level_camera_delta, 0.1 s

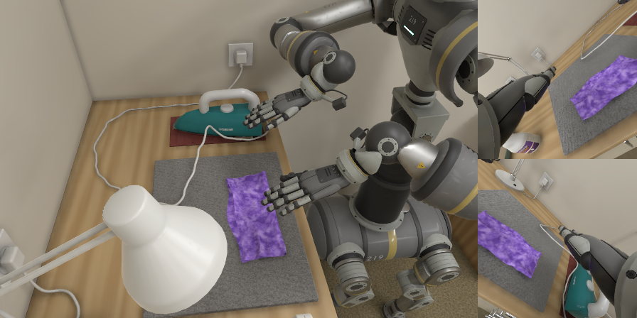R 108 560 694, -12 99 -1, -99 -12 -12, 25, tips 47 87 62, 23 121 81, 4 129 86, -15 122 82, -33 103 72. L 139 562 465, -12 99 -1, 99 12 12, 25, tips 47 -87 62, 23 -121 82, 4 -129 85, -15 -121 82, -34 -103 71. Camera 1633, 1 69 73, 100 -1 0

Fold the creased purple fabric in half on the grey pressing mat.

done
